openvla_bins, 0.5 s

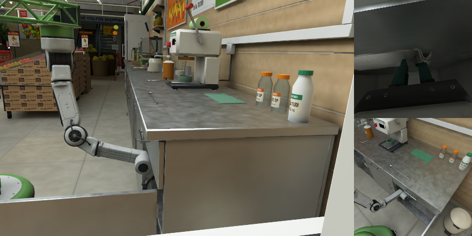R -4 364 1280, 70 65 30, -23 -20 95, 27. Camera 1075, 4 -97 -24

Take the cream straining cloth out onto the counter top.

128 127 129 129 129 127 26
